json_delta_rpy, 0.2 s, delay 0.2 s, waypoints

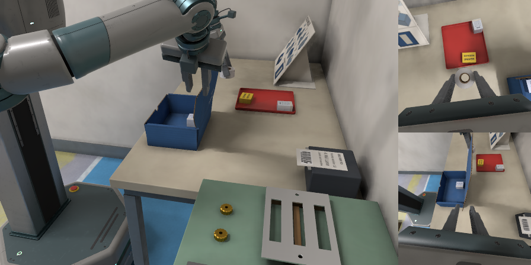R 643 -178 1011, -8 57 -82, 99 -6 -14, 31. L 656 303 894, 35 0 -94, -1 -100 0, 56. Base. Camera 806 -909 1313, -19 85 -50, 98 21 -1

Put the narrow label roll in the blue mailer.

{"right": {"position": {"x": 0.1, "y": -0.5, "z": -1.0}, "rotation": {"roll": -0.3, "pitch": 0.1, "yaw": 0.3}}, "left": {"position": {"x": -81.5, "y": -28.1, "z": 13.0}, "rotation": {"roll": -0.4, "pitch": 0.6, "yaw": 0.7}, "grip": 0.40}}
